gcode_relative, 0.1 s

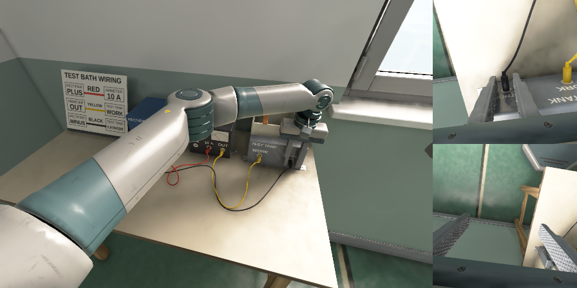R 488 -374 1113, 0 0 -100, 0 100 0, 128. L 675 -123 851, 0 0 -100, 1 100 0, 29. Base. Head 14 40. Camera 138 17 1354, 74 18 -65, 23 -97 0

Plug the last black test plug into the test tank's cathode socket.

T2 G91 G1 X0.3 Y0.0 Z-0.3 A0.0 B0.0 C0.0 S29.5
